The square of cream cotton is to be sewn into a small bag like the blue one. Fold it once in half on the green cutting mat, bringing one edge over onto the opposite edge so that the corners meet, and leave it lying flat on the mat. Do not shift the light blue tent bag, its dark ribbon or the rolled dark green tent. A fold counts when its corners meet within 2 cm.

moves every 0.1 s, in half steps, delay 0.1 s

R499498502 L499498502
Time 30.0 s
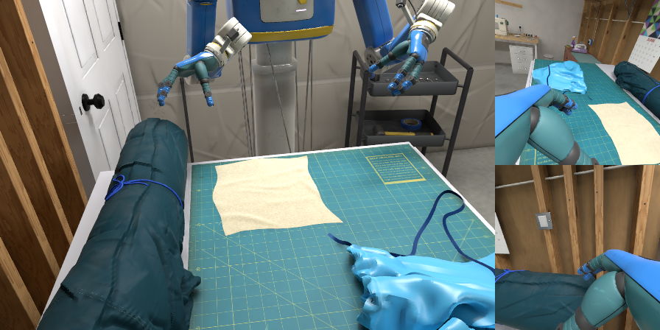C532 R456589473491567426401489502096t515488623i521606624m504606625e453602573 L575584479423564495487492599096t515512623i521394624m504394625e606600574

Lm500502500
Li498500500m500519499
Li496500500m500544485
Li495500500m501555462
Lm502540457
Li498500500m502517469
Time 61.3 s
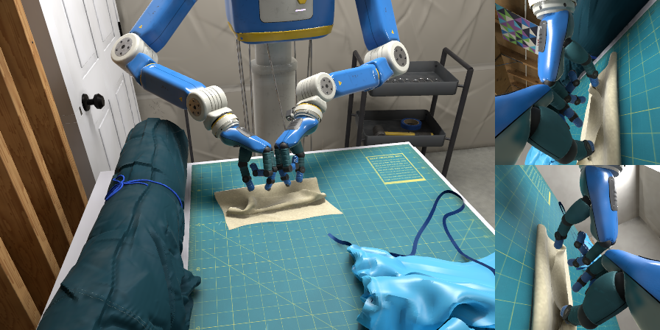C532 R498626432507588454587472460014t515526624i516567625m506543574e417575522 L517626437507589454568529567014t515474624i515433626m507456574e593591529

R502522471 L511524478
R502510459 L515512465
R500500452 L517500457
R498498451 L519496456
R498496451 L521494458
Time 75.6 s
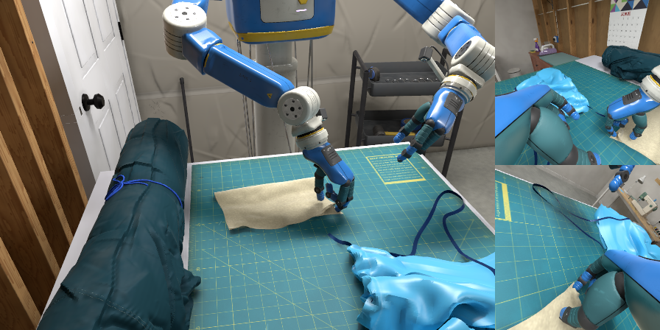C532 R535631422492599509567512426018t515523624i515570625m506543574e460550481 L570600423440579513522500598039t515491624i515416626m507456574e627564520

Rt500513500i500490500
R498494501
Rt500511500i501489500
Rt500504499i500497499
Rt500502500i500497500
Rt500503499i500497499
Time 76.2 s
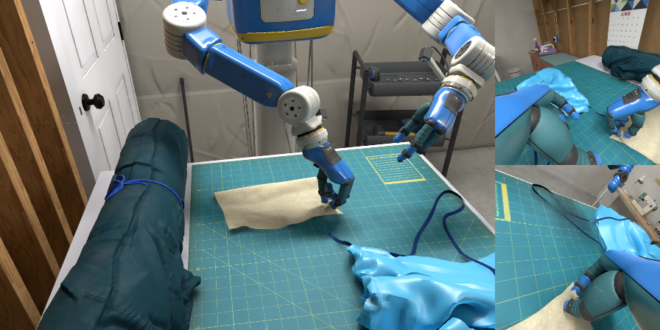C532 R535631422492599509567512426000t515536624i516559625m506543574e459550481 L570600423440579513522500598039t515491624i515416626m507456574e627564520

Rt501509497i502491497m500500497
Rt500502500i500499500m499500500
Rt500505498i500496499m500500498
Rt501510497i501491497m500500497
Rt501512496i502489496
Rm500500497
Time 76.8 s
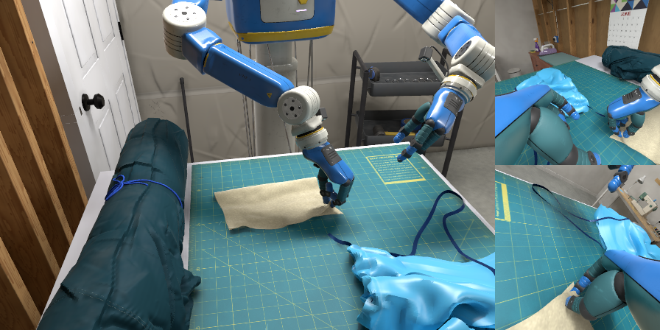C532 R535631422492599509567512426000t515541623i516554624m506544571e459550481 L570600423440579513522500598039t515491624i515416626m507456574e627564520

Rt501511496i502490496m500500497
Rt501510497i502491497m500500497
R499496504t501508497i501493497m500500497
R499492502t500506498i500494498m500500497
R499488502t500504499i500496499m500500497
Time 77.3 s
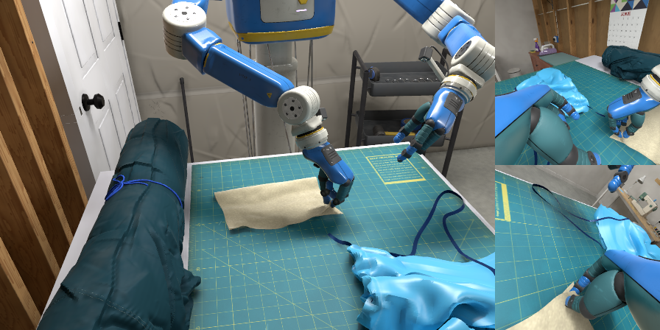C532 R535631422492599509567512426000t516541624i517554624m506544567e459550481 L570600423440579513522500598039t515491624i515416626m507456574e627564520

R500486500t500503499i500497499
R499488502t500502499i500498499m500501499
Ri500499500m500500501
Rt500501500m500500502
Rt500502500i500498500m500500503
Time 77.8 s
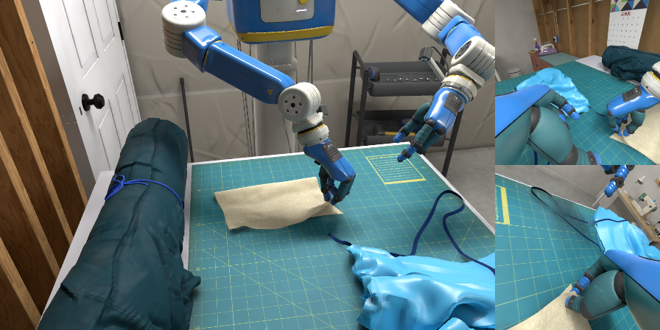C532 R536629422492599509567512426000t515540623i516555625m506544565e459549481 L570600423440579513522500598039t515491624i515416626m507456574e627564520

Ri500499500m500500502
Rt500501500m500500502
R499496502t500502500
R498500501t500501500m500500502
R497506503t500498500i500501500m500500502
R494512507t500495500i500503500m500499504
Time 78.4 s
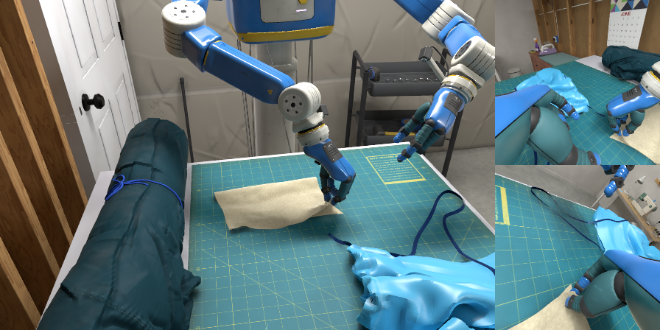C532 R536629421492599509567512426000t515540624i516555625m506544569e459550481 L570600423440579513522500598039t515491624i515416626m507456574e627564520

R493510508t500494500i499504500m500499504
R493506508m500499503
R493500508m500500502
R493498508i500501500
R493498508
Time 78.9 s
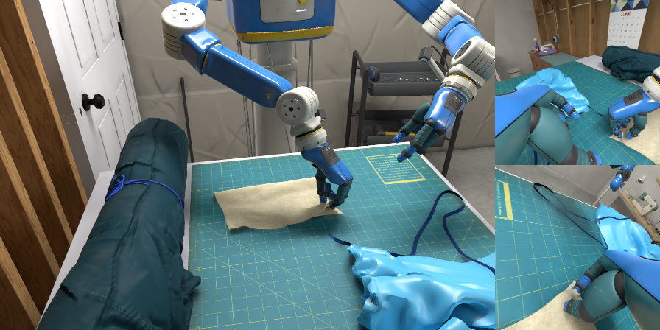C532 R535631423492599509567512426002t515534624i516559625m506543574e458551482 L570600423440579513522500598039t515491624i515416626m507456574e627564520

R496498507
R496496505
R497496503
hold
hold
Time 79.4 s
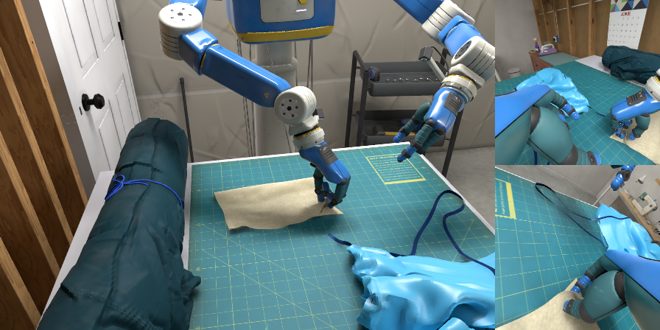C532 R534631424492599509567512426002t515534624i516559625m506543574e457551482 L570600423440579513522500598039t515491624i515416626m507456574e627564520

R496496499t500502500i500499500
R497496495t501510497i501491497m500500498
Rt500504499i500497499m500501500
R500494500t501511497i502490497m500500498
R499492504t500499500i500501500m500500501e504490495
R497488503t501507498i501494498m500500498e502490494
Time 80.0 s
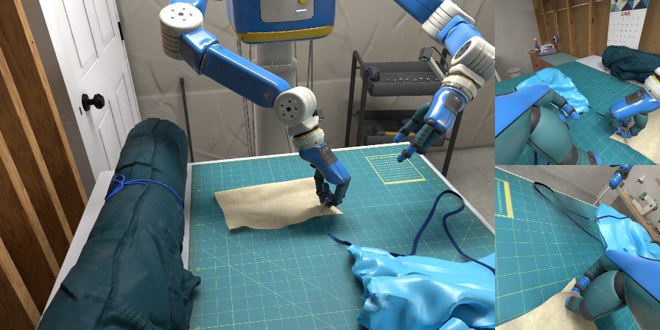C532 R534631423492599509567512426000t516540623i517554624m507543573e458550481 L570600423440579513522500598039t515491624i515416626m507456574e627564520

R498484501t501514495i502487495m500500497
R498482499t501513495i502488495
R500480500t501512496i502489496m500500497
R502480501t501509497i502492497m500500497
R502478501t501507498i501494498m500500497
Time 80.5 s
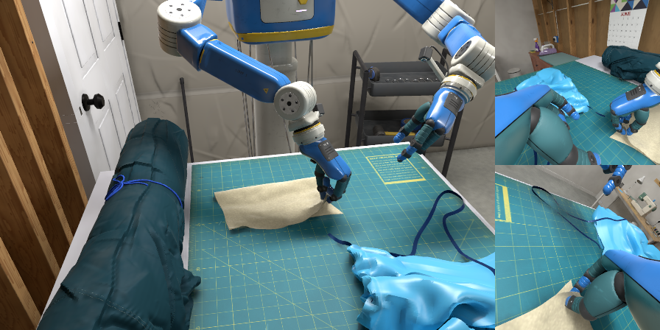C532 R534628422492599509567512426000t516540623i517554624m507544569e457548481 L570600423440579513522500598039t515491624i515416626m507456574e627564520

R502478499t500505498i500495498m500500497
R501478498t500503499i500497499m500500497
R502480501t500502500i500498500
Rt500501500i500499500m500501499
R499494502m500500501
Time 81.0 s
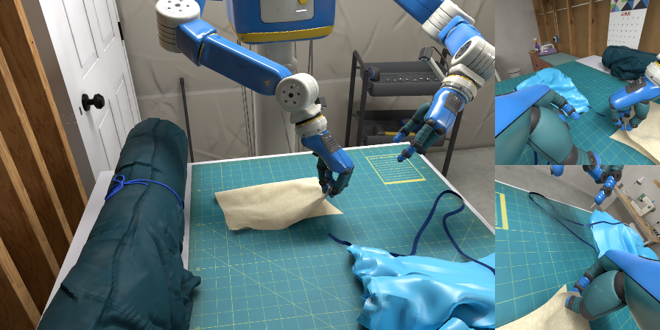C532 R535623422492599509567512426000t515540624i517554625m507544565e457546480 L570600423440579513522500598039t515491624i515416626m507456574e627564520

Rm500500502
Rt500501500i500500501m500499503
Rt500499500i500501500m500500503
Rm500500503
Rt500501500i500499500m500500503
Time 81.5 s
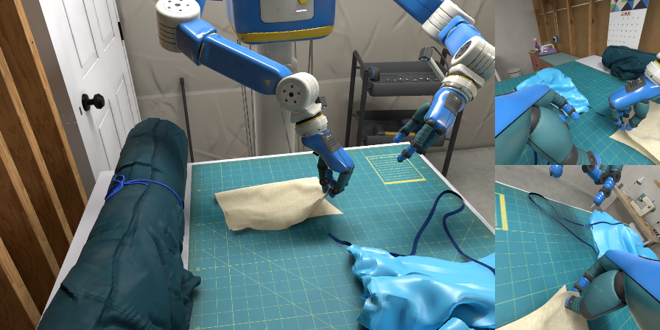C532 R535623421492599509567512426000t515539624i516555625m507544569e457546480 L570600423440579513522500598039t515491624i515416626m507456574e627564520

Rt500501500
Rm500500502
Ri500500499
hold
Rm500500501
hold
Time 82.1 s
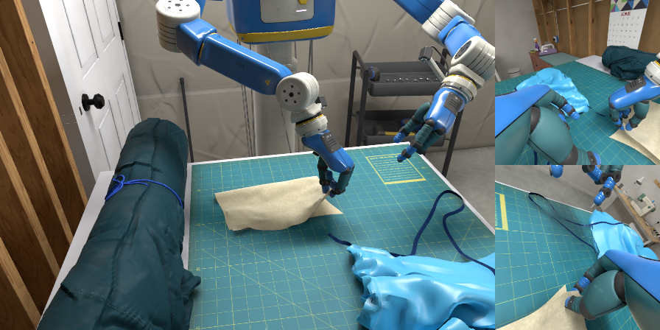C532 R535623421492599509567512426000t515540624i516555625m507544572e457546480 L570600423440579513522500598039t515491624i515416626m507456574e627564520

Ri500500501
hold
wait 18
R497504503
R496512505
R494518507
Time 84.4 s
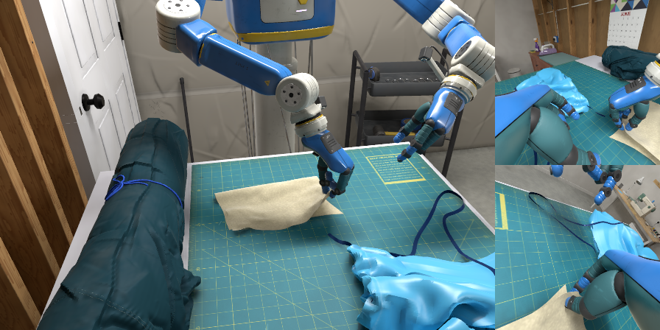C532 R534625422492599509567512426000t515540624i516555626m507544572e457547480 L570600423440579513522500598039t515491624i515416626m507456574e627564520

R494520507
R496518507
R498516506
R497512503
R498512501
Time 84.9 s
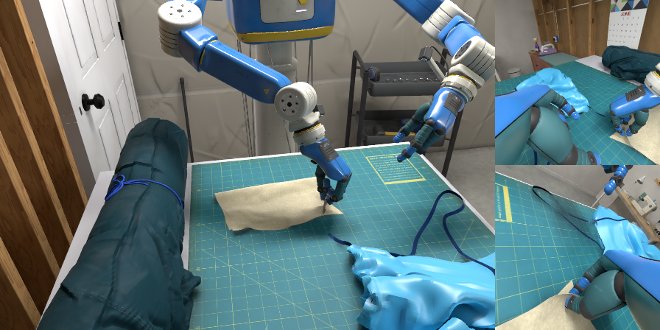C532 R534630422492599509567512426000t515540624i516555626m507544572e457549481 L570600423440579513522500598039t515491624i515416626m507456574e627564520

hold
hold
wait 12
R496496499
R493494496
R492492491
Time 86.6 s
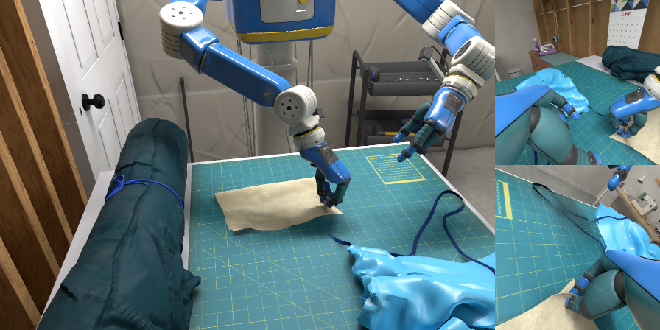C532 R534631422492599509567512426000t515540624i516555626m507544572e458550481 L570600423440579513522500598039t515491624i515416626m507456574e627564520

R491494489
R493498489
R494500492
hold
R496498501
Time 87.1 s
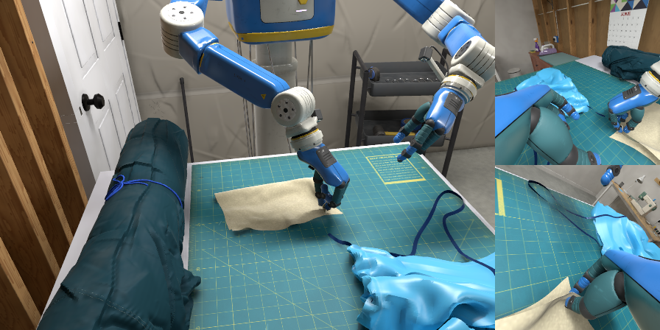C532 R532630419492599509567512426000t515540624i516555626m507544572e458550481 L570600423440579513522500598039t515491624i515416626m507456574e627564520

hold
hold
hold
R502496507
R507496512
R510498515
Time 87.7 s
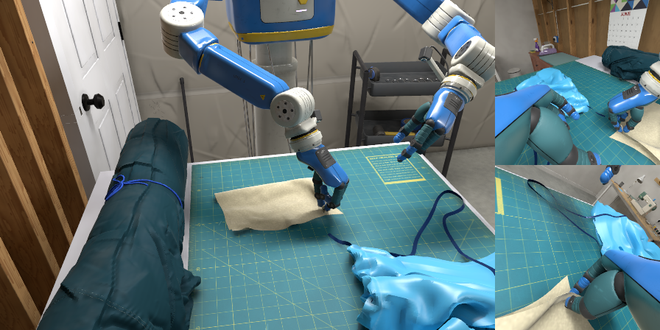C532 R532630420492599509567512426000t515540624i516555626m507544572e458550481 L570600423440579513522500598039t515491624i515416626m507456574e627564520

R508498515
R505498512
hold
hold
hold
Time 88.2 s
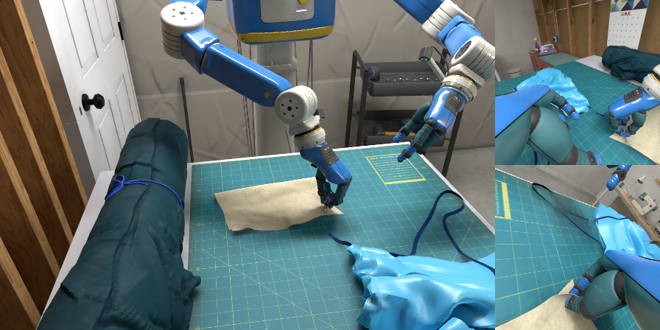C532 R534631422492599509567512426000t515540624i516555626m507544572e458550481 L570600423440579513522500598039t515491624i515416626m507456574e627564520

Rt500499501m500500501
Rt500497501i500503500
Rt500493500i499506500m499500502
Rt500493500i499507500
Rm500500501
Rt500497500
hold
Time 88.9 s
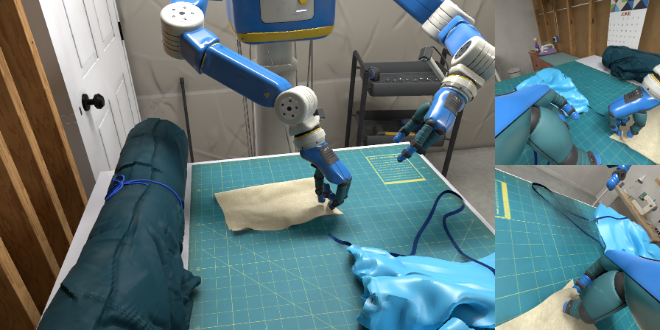C532 R534631422492599509567512426006t515532624i516562625m506544574e458550481 L570600423440579513522500598039t515491624i515416626m507456574e627564520

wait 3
R499498504499498498500
R499498504495492494500
R499498504491486489500
R501498504486480485500
R501498504484478483500e477508508
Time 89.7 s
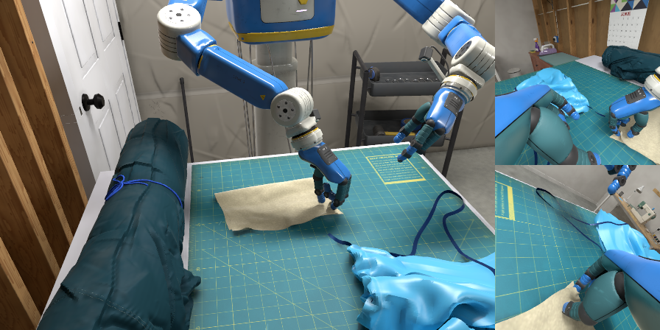C532 R535631422497600503573504432007t515531624i515562625m506544574e455552482 L570600423440579513522500598039t515491624i515416626m507456574e627564520

R503500503484478483500
R504498499487482486500
R511500497493488489500
R514496494
R519496493
